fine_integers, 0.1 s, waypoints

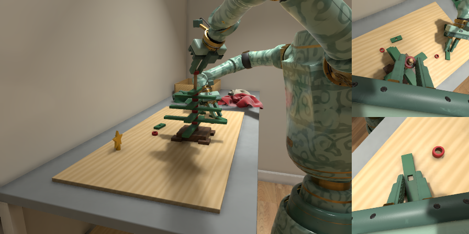R 403 -293 30, -42 55 -73, 80 60 -1, 23. L 497 -21 265, 39 -57 -73, -83 -56 -1, 21. Base. Camera 467 888 341, 11 -96 -26, -99 -11 0
40275,-29336,2971,-10882,-21705,-4256,2279,49693,-2127,26485,23251,-12486,9325,2145,0,0,0

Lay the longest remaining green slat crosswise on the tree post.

40209,-29390,2904,-10878,-21711,-4256,0,49658,-2051,22440,23249,-12479,9323,41,-9,60,2
